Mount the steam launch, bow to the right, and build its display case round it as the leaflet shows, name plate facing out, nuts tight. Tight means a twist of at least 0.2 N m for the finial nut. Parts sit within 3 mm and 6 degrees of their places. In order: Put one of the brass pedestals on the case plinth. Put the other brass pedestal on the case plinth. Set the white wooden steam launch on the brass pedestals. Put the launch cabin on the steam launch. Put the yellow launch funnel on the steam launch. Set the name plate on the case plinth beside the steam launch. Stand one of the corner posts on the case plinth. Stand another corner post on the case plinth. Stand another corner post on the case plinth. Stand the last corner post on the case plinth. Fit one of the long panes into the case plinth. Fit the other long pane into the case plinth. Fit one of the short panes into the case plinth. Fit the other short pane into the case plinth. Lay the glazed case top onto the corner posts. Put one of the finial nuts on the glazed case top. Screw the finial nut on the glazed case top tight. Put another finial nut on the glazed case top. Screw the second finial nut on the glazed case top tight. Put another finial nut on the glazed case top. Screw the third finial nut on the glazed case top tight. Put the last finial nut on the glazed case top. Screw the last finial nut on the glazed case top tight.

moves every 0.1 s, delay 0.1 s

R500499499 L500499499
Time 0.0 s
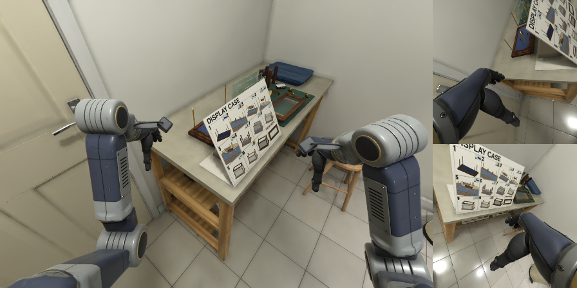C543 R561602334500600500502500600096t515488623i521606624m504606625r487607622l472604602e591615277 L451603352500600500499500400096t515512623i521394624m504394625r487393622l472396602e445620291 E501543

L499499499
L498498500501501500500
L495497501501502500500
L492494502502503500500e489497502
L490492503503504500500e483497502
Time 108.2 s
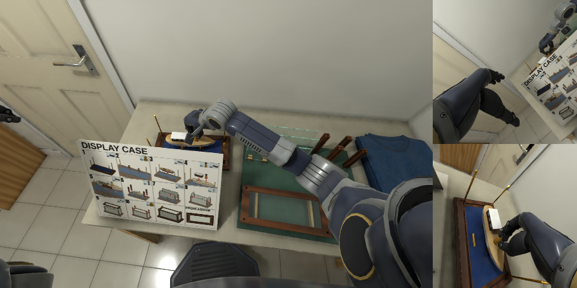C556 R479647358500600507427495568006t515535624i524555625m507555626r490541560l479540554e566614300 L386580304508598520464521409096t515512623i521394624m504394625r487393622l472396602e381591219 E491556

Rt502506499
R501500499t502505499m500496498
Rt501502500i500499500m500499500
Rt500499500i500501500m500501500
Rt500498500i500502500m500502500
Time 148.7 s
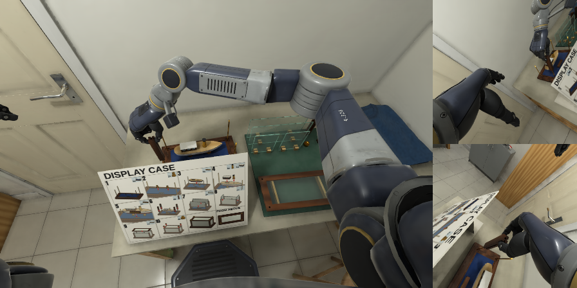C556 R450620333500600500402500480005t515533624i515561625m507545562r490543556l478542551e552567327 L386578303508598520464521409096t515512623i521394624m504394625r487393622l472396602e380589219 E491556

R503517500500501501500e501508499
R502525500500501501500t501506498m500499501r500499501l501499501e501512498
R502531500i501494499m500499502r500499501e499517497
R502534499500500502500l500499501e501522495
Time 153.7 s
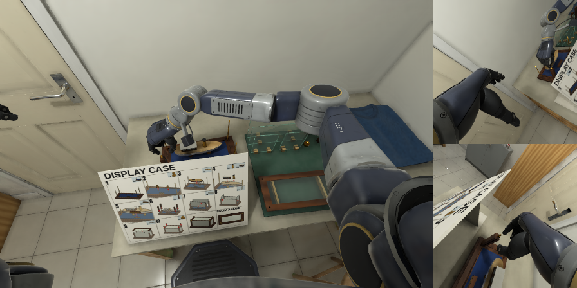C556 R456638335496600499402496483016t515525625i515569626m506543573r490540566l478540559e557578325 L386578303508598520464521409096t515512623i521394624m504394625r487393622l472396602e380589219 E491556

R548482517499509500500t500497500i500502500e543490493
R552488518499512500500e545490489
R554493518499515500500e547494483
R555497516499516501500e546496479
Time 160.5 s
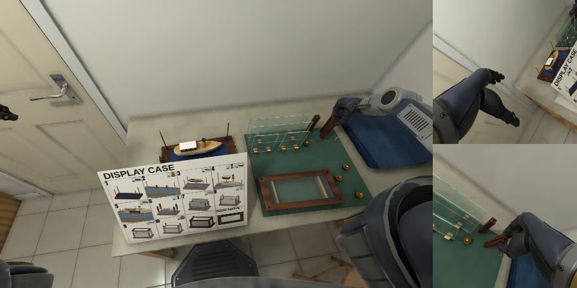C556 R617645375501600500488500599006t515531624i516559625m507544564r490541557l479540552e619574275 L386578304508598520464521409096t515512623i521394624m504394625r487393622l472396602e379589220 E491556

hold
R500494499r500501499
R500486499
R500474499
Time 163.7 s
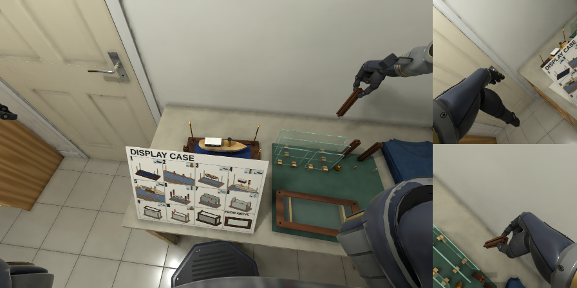C556 R617608375500600500488500599006t515531624i516559625m507545563r490542556l478541551e622554272 L386578304508598520464521409096t515512623i521394624m504394625r487393622l472396602e379589220 E491556

R469498500500493499500
R458498500500489499500e498497506
R450498500501487499500e497495510
R445498500501486498500e496496512
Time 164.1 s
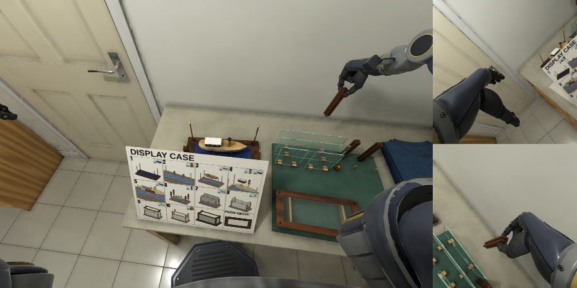C556 R602608376502600500475500597006t515531624i516559625m507545563r490542556l478541551e621554274 L386578304508598520464521409096t515512623i521394624m504394625r487393622l472396602e379589220 E491556

R443497499501485498500e494495517
R443496499501486498500e493494518
R443496499502486498500e492497520
R443497499502485498500e490499523
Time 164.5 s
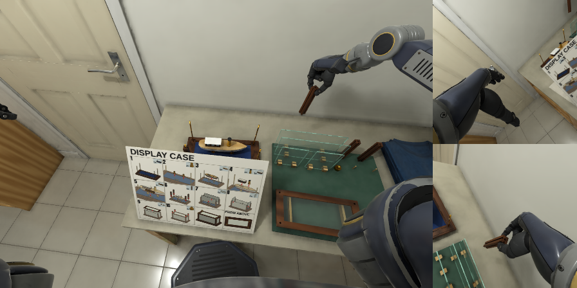C556 R577607376505600503454500589006t515531624i516559625m507545563r490542556l478541551e619551280 L386577304508598520464521409096t515512623i521394624m504394625r487393622l472396602e379589220 E491556

R444497498501486499500e488498525
R444497498501486499500e486497526
R444498498501485499500e484499527
R444499497501485500500e481502529
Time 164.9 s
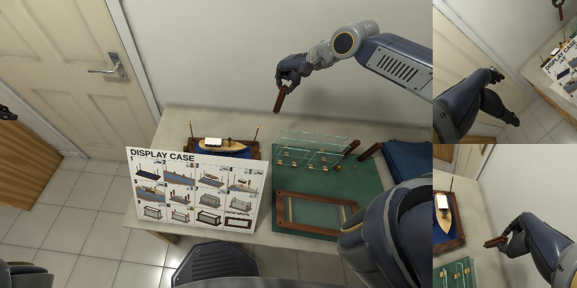C556 R551606376506600506435500576006t515531624i516559625m507545563r490542556l478541551e614550290 L386578304508598520464521409096t515512623i521394624m504394625r487393622l472396602e380589220 E491556

R444498497500485500500e479502529
R445498497499484501500e475505531
R445499497498484501500e472508531
R445500496497484501500e468508531
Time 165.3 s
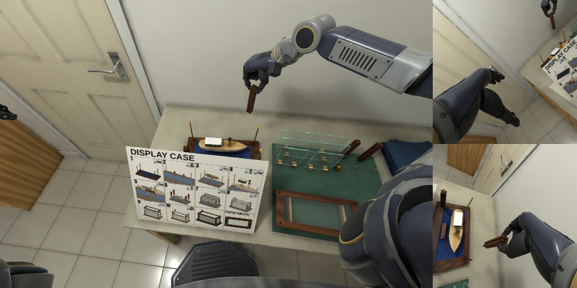C556 R526605375505600507419500558006t515531624i516559625m507545563r490542556l478541551e605550303 L386578304508598520464521409096t515512623i521394624m504394625r487393622l472396602e380589220 E491556

R445501496497483501500e466509529
R445501496497483501500e460510529
R444502495498483501500e458511526
R445501495498484501500e455511523
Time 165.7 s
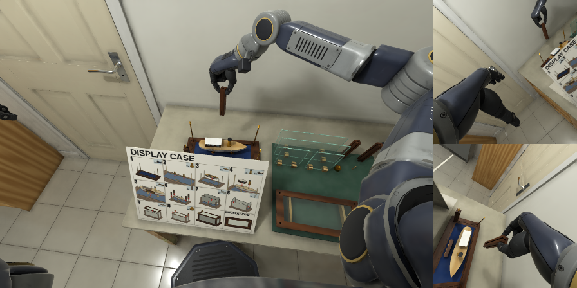C556 R501606373503600502406502535006t515531624i516559625m507545563r490542556l478541551e589554317 L386578303508598520464521409096t515512623i521394624m504394625r487393622l472396602e380589219 E491556

R447502495499484501500e452508521
R452505495499485500500e453507516
R462507497500489500500e461507510
R474509497500492500500
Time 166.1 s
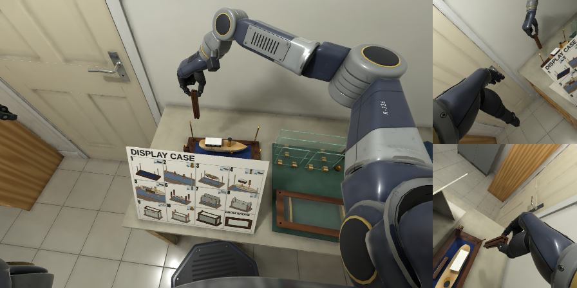C556 R480608371502600500401502514006t515531624i516559625m507545563r490542556l478541551e568558325 L386578303508598520464521409096t515512623i521394624m504394625r487393622l472396602e380589219 E491556

R488508498
R497506499501499501500
R501503499
hold
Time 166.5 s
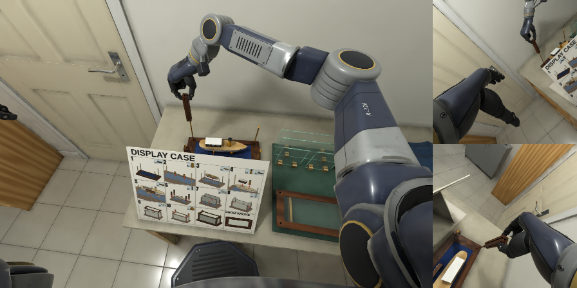C556 R472612371502600501400502507006t515531624i516559625m507545563r490542556l478541551e561561327 L386578303508598520464521409096t515512623i521394624m504394625r487393622l472396602e380589219 E491556

hold
R501500499
hold
hold
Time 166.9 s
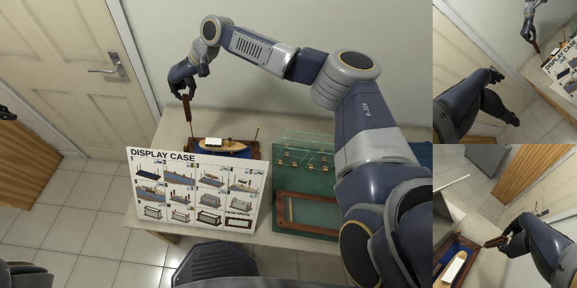C556 R472612371502600501400502507006t515531624i516559625m507545563r490542556l478541551e561561327 L386578303508598520464521409096t515512623i521394624m504394625r487393622l472396602e380589219 E491556

R503499499
hold
hold
hold
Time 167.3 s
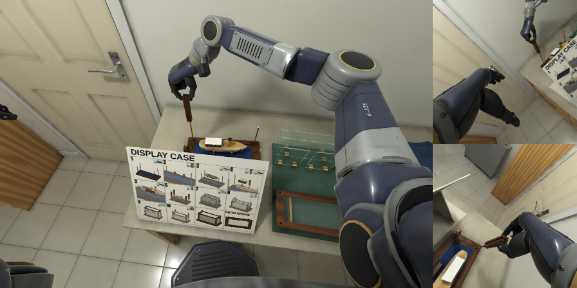C556 R473612371502600501400502507006t515531624i516559625m507545563r490542556l478541551e561561327 L386578303508598520464521409096t515512623i521394624m504394625r487393622l472396602e380589219 E491556

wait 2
R502500499500499500500
R502501499
hold
R502501499
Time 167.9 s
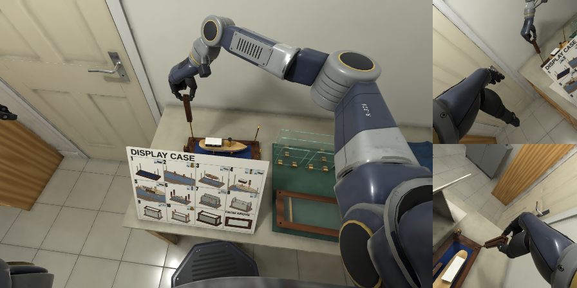C556 R473613371502600501400502506006t515531624i516559625m507545563r490542556l478541551e561561327 L386578303508598520464521409096t515512623i521394624m504394625r487393622l472396602e380589219 E491556

hold
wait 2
R501500499
R500500499
hold
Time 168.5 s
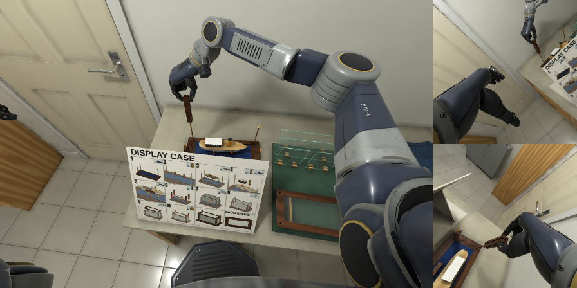C556 R473613371502600501400502506006t515531624i516559625m507545563r490542556l478541551e561562327 L386578303508598520464521409096t515512623i521394624m504394625r487393622l472396602e380589219 E491556

hold
hold
R502501499
R502503499
R501504499
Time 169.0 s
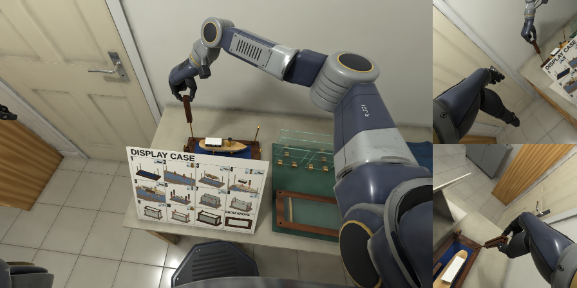C556 R473614371502600501400502506006t515531624i516559625m507545563r490542556l478541551e561562327 L386578303508598520464521409096t515512623i521394624m504394625r487393622l472396602e380589219 E491556

R501504499
R500503499
R499502499
R498502499
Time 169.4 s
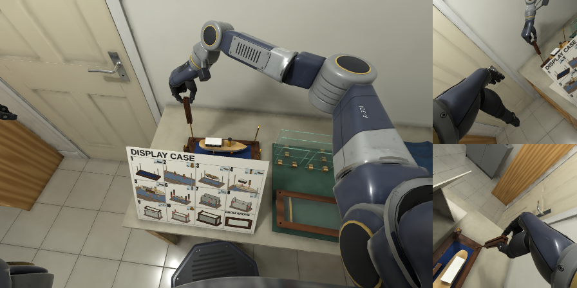C556 R472616371502600501400502506006t515531624i516559625m507545563r490542556l478541551e560563327 L386578303508598520464521409096t515512623i521394624m504394625r487393622l472396602e380589219 E491556

R498503499
R499503499
R500502499
R501502499
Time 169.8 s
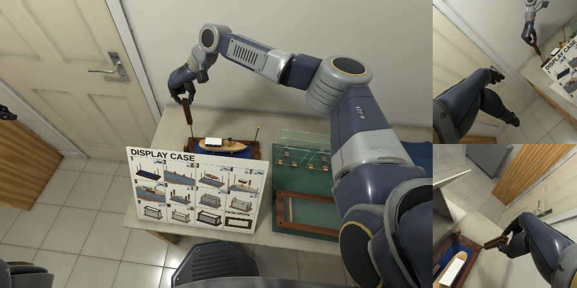C556 R471617371502600501400502506006t515531624i516559625m507545563r490542556l478541551e559564327 L386578303508598520464521409096t515512623i521394624m504394625r487393622l472396602e380589219 E491556

R501503498
R503503498
R504503499
R503502499
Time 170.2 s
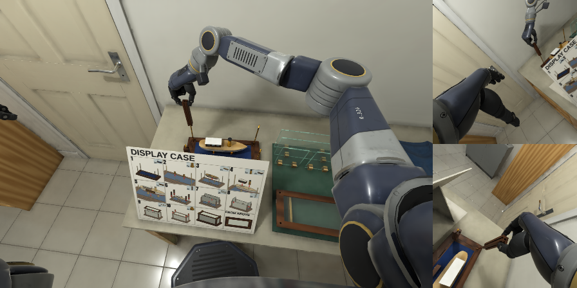C556 R472619371502600501400502506006t515531624i516559625m507545563r490542556l478541551e559565327 L386578303508598520464521409096t515512623i521394624m504394625r487393622l472396602e380589219 E491556

hold
hold
R502504499
R502509499500499501500t501507498i501493498
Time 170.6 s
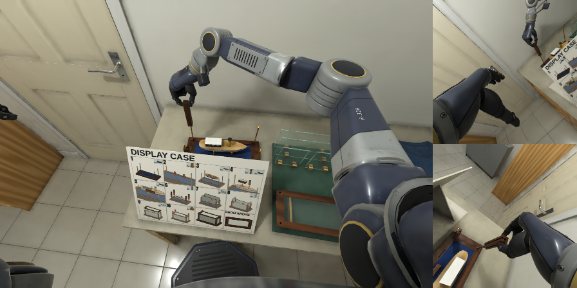C556 R472619371502600501400502506006t515531624i516559625m507545563r490542556l478541551e560565327 L386578303508598520464521409096t515512623i521394624m504394625r487393622l472396602e380589219 E491556

R502517499m500500501e499508499
R502525499500500501500i501494498r500500501l500500501e498511499
R502531499500500501500t501506498
R502533499t501506499m500499501r500500501
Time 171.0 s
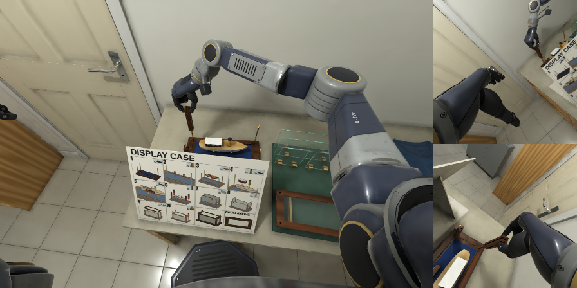C556 R472629371501600501400501505006t515531624i516559625m507545564r490542557l478541552e560569326 L386577303508598520464521409096t515512623i521394624m504394625r487393622l472396602e380589219 E491556

R502533498501500502500m500499502r500500501l501500501
R502530499
R503525499i501495499r500500501e495513497
R502519498e495508498
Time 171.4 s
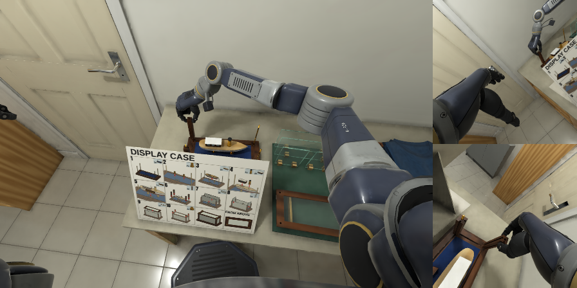C556 R472643371499600501400499505006t515531624i516559625m507544565r490542558l479541553e559578324 L386577303508598520464521409096t515512623i521394624m504394625r487393622l472396602e380589219 E491556

R501512499
R501506499500499500500
R501502499500496500500
R501500498500493500500
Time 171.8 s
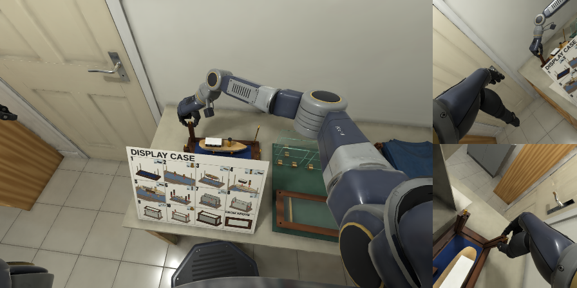C556 R473648371499600501400499505006t515531624i516560626m507544565r490542558l479541553e557581324 L386578303508598520464521409096t515512623i521394624m504394625r487393622l472396602e380589219 E491556

R501500499500491501500
R501500499500493501500
R501500499500503500500
R501500499500513499500
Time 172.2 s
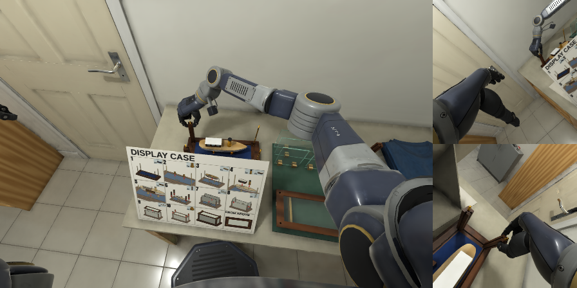C556 R473649371498600501400498495006t516531625i516560626m507544565r490542558l479541553e554582323 L386578303508598520464521409096t515512623i521394624m504394625r487393622l472396602e380589219 E491556

R502500499500517500500
R502500499500515500500e512494500
R501500499500503500500
R501500499500489500500
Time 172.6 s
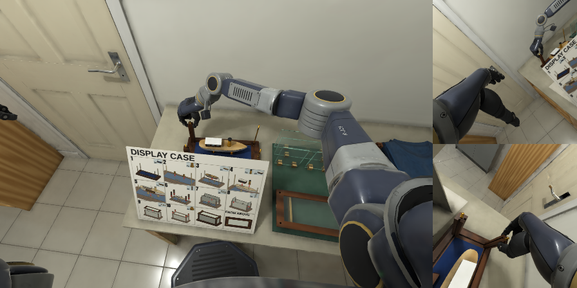C556 R473649371499600501401499515006t515531624i516560626m507544565r490542558l479541553e559581324 L386578303508598520464521409096t515512623i521394624m504394625r487393622l472396602e380589219 E491556

R501500498500483500500
R501500498500484501500
R501500499500497501500
R501500499500511500500
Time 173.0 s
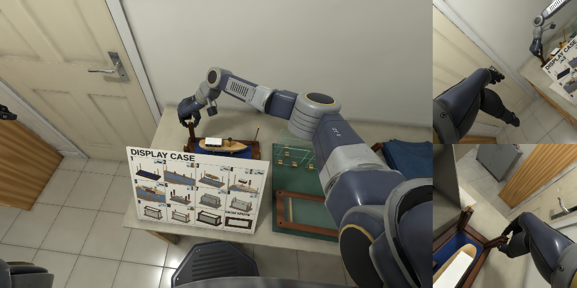C556 R473649371499600501400499495006t516531625i516560626m507544565r490542558l479541553e555583323 L386578303508598520464521409096t515512623i521394624m504394625r487393622l472396602e380589219 E491556

R502500499500517500500e513494501
R501500499501516500500
R501500499501503500500
R501501499500490500500
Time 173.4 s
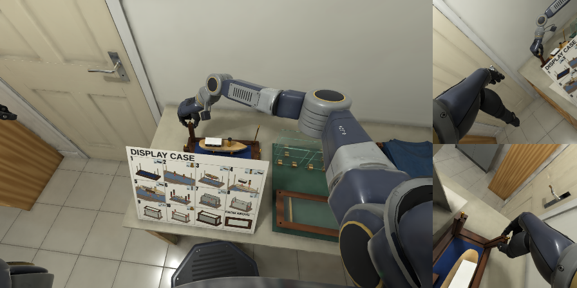C556 R473649371499600502401499515006t515531624i516560626m507544565r490542558l479541553e559581324 L386578303508598520464521409096t515512623i521394624m504394625r487393622l472396602e380589219 E491556

R501501499500491500500
hold
R501499498500499500500
hold
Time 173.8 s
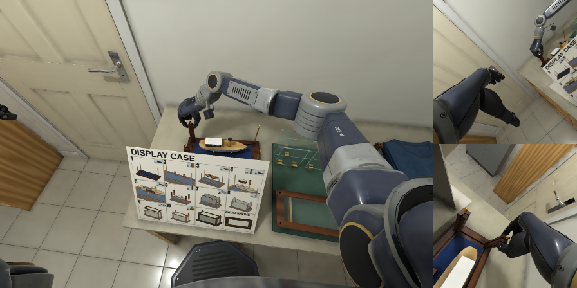C556 R473650371499600502400499506006t516531625i516560626m507544565r490542558l479541553e557582323 L386578303508598520464521409096t515512623i521394624m504394625r487393622l472396602e380589219 E491556

R501500499
hold
Rt500504499i500495499
Rt500501500i500498500
Rt500499500i500501500
Rt500498500i500502500
Rt500497500i500503500
Rt501496500i500504500
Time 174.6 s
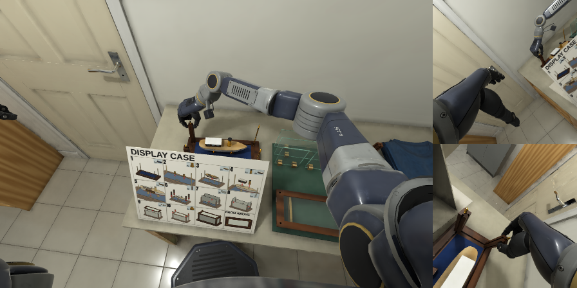C556 R473650371499600501400499505008t515529625i516561626m507544566r490542558l479541553e557582323 L386578303508598520464521409096t515512623i521394624m504394625r487393622l472396602e380589219 E491556

Rt500496500i499507500m500500502r500500502l500498502
Rt500498500r500501503l500498503
Rm500498504r500498506l500499502
Rm500498504l500500502
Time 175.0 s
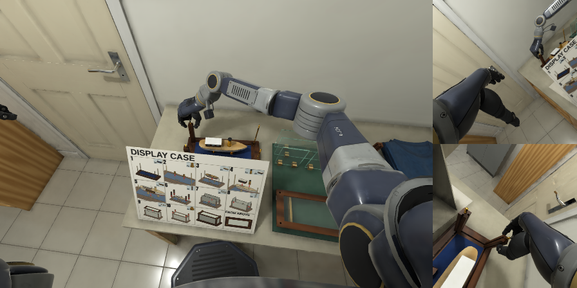C556 R473650371499600501400499505016t515525625i515568626m507544567r490542560l478540555e557582323 L386578303508598520464521409096t515512623i521394624m504394625r487393622l472396602e380589219 E491556

Rm500499504
Rr500500502l500500502
R501498499m499500502
R501496499m499501502l500500502
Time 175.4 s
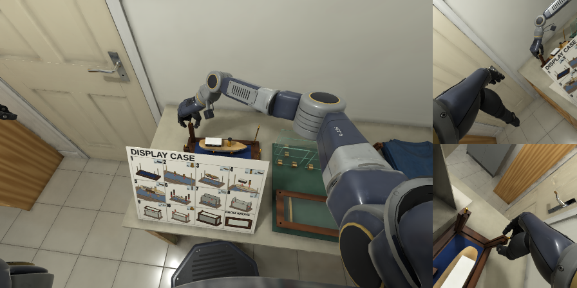C556 R473650371499600501400499505016t515525625i515569626m507542572r490540565l478540557e557582323 L386578303508598520464521409096t515512623i521394624m504394625r487393622l472396602e380589219 E491556

R501493499i500499500
R502486499l501500501
R504479498500501501500m500501501l501500501
R511475499500504500500i500499499
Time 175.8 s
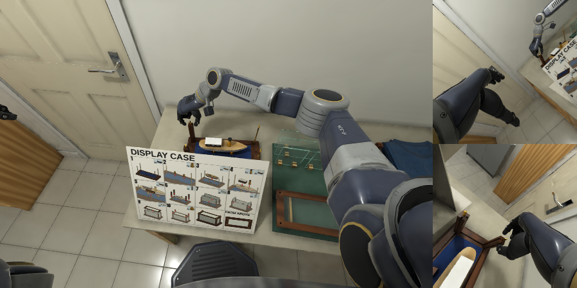C556 R473646371499600501400499505016t515525625i515569626m506543573r490540566l478539559e558580324 L386578303508598520464521409096t515512623i521394624m504394625r487393622l472396602e380589219 E491556

R521474500500509500500e526482500
R534479499500515500500e538481496
R545485499499520500500e545483490
R552489499499523501500e547483485
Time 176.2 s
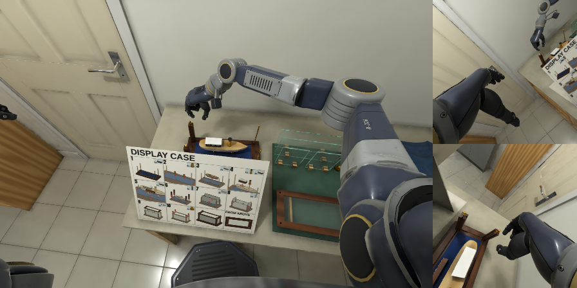C556 R482636371499600502402499519016t515525625i515568625m506543574r490540566l479539559e571573323 L386578303508598520464521409096t515512623i521394624m504394625r487393622l472396602e380589219 E491556

R555491500499525500500e546480481
R555492500499526500500e540479480
R554493501499526500500t500497500i500503500e535478479
R554494501499527500500e531478478
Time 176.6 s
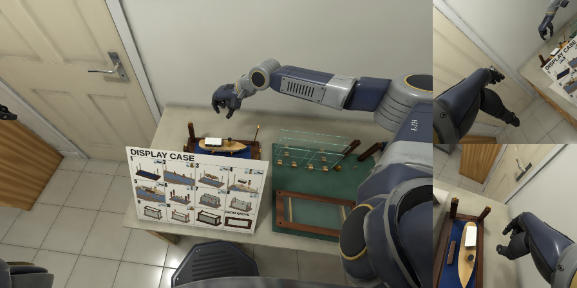C556 R508632372499600501419499558016t515525625i515568625m506544574r490540566l479539559e591565315 L386578303508598520464521409096t515512623i521394624m504394625r487393622l472396602e380589219 E491556

R554494502499527500500e528481477
R554494502499527501500e523485478
R554495502499527501500e520486478
R555496502499528500500e518490479
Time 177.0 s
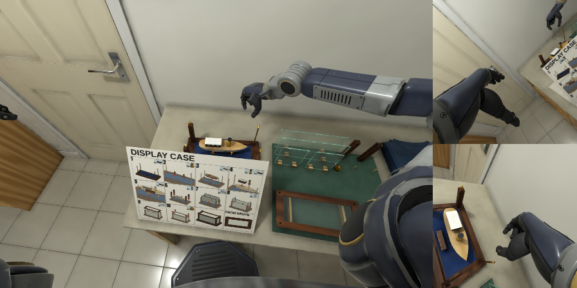C556 R532629373498600500449499586020t515522625i515571625m506544574r490540566l479539559e604556305 L386578304508598520464521409096t515512623i521394624m504394625r487393622l472396602e380589219 E491556

R555496502500528500500e517496478
R555498501500528500500e516498478
R555500498499529500500e514500479
R555499498500529500500e511498482
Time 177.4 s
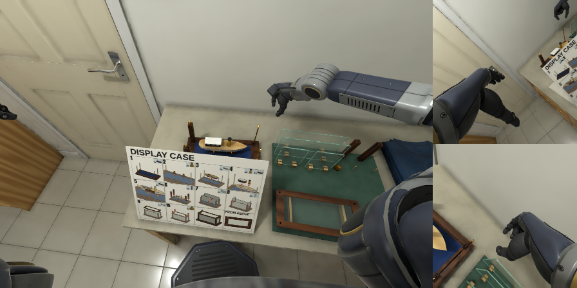C556 R557628374498600500491499600020t515522625i515571625m506544574r490540566l479539559e612553294 L386577304508598520464521409096t515512623i521394624m504394625r487393622l472396602e379589220 E491556

R554501496500528500500e510501483
R553503494500528499500e507503487
R552505492500528499500e505503490
R552506490499528499500e505504490
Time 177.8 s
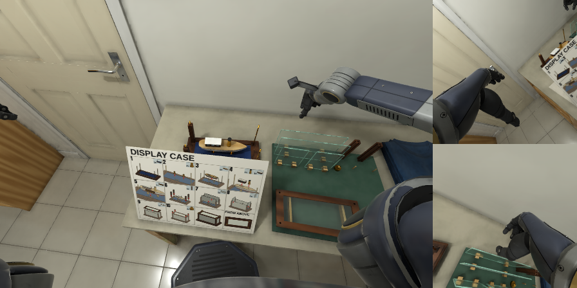C556 R581629373499600501534499594020t515522625i515571625m506544574r490540566l479539559e617553286 L386578304508598520464521409096t515512623i521394624m504394625r487393622l472396602e379589220 E491556

R552507489499528500500e504504491
R551509487500527500500e504505491
R552509486500527499500e503507494
R552510484499528499500e503509495
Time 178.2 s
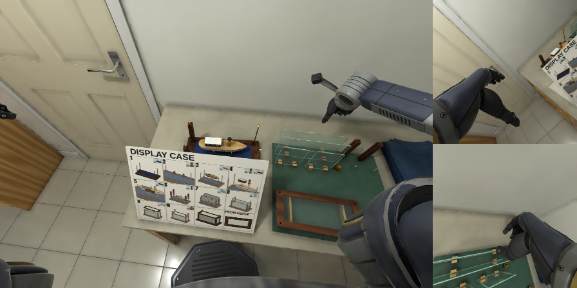C556 R604633368499600501570500571020t515522625i515571625m506544574r490540566l479539559e619555281 L386577304508598520464521409096t515512623i521394624m504394625r487393622l472396602e379589220 E491556

R552512483499528499500e501510497
R552512483499527499500e501508497
R552512482499527500500e500510499
R551512481500528500500e499511502
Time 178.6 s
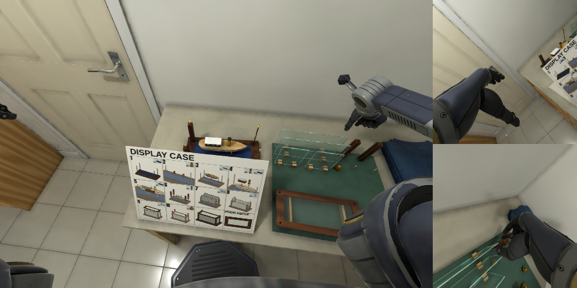C556 R625637362500600500592500540020t515522625i515571625m506544574r490540566l479539559e620559279 L386577304508598520464521409096t515512623i521394624m504394625r487393622l472396602e379589220 E491556

R550511482500527499500e498511503
R545511483500524499500e497512505
R538509486500520500500e496510508
R527506489500514500500
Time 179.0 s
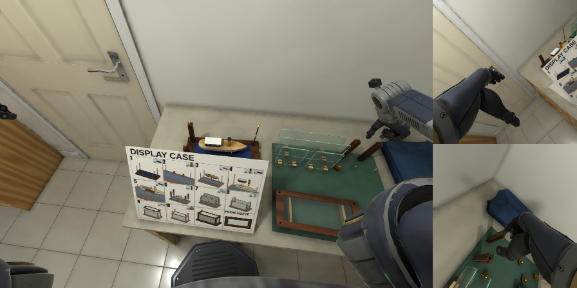C556 R649644353500600500600500496020t515522625i515571625m506544574r490540566l479539559e619565280 L386577304508598520464521409096t515512623i521394624m504394625r487393622l472396602e379589220 E491556

R516503493500509499500
R507501496
hold
R500499499500500500500
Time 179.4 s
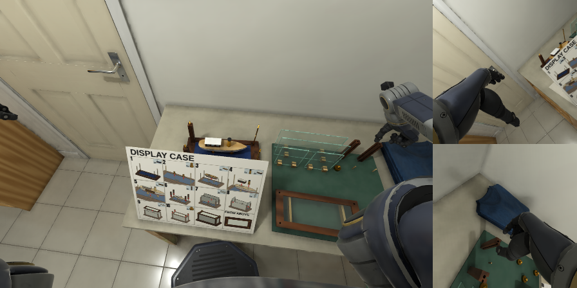C556 R655646351500600500599500485020t515522625i515571625m506544574r490540566l479539559e618567281 L386578304508598520464521409096t515512623i521394624m504394625r487393622l472396602e379589220 E491556

hold
hold
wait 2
R498499499
R498499500
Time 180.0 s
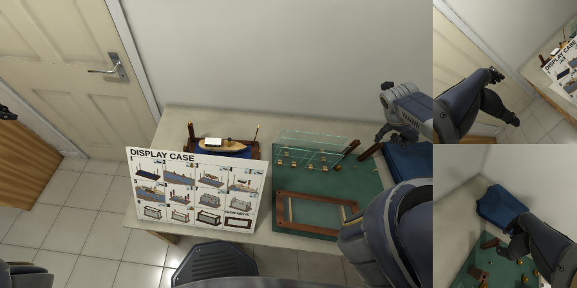C556 R655646351500600499599500485020t515522625i515571625m506544574r490540566l479539559e618567282 L386578304508598520464521409096t515512623i521394624m504394625r487393622l472396602e379589220 E491556

hold
hold
hold
R499503498
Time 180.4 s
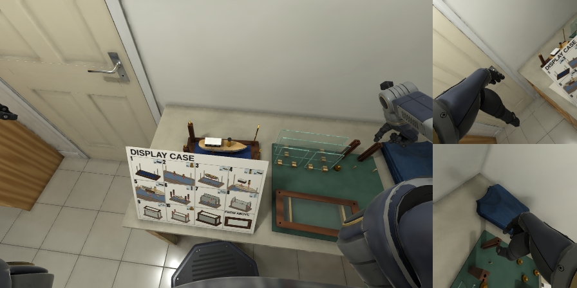C556 R655645351500600500599500485020t515522625i515571625m506544574r490540566l479539559e618567282 L386578304508598520464521409096t515512623i521394624m504394625r487393622l472396602e379589220 E491556

R499507498
R500511499
R500513500
R500512499501499499500
